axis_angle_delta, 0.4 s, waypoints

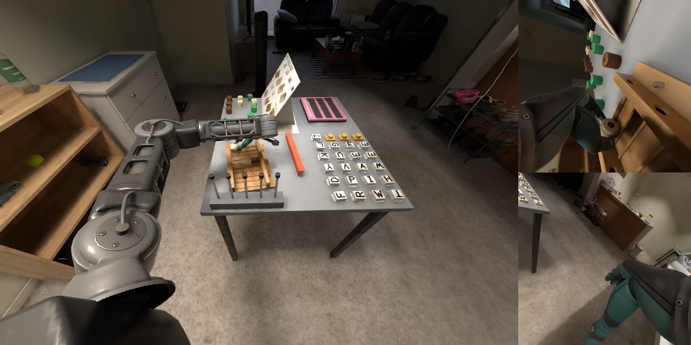R 433 -365 162, 0 0 -100, 100 0 0, 96, tips 15 -12 123, 21 106 124, 4 106 125, -13 107 122. L 386 669 38, -63 19 -76, -29 -96 0, 19, tips 14 -23 124, 15 -69 125, 7 -44 63, -10 -42 56. Base. Head 63 49. Camera 195 70 558, 30 59 -75, 89 -45 0

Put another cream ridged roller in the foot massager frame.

right position: 0.0 0.0 0.0
left position: 0.0 0.0 0.0; gripper: 3.1; thumb: 0.0 0.6 0.0; index: 0.0 -0.9 0.0; middle: 0.0 0.0 0.7; ring: 0.0 0.1 0.6
base: 0.0 0.0 0.0
head: -0.1 0.0
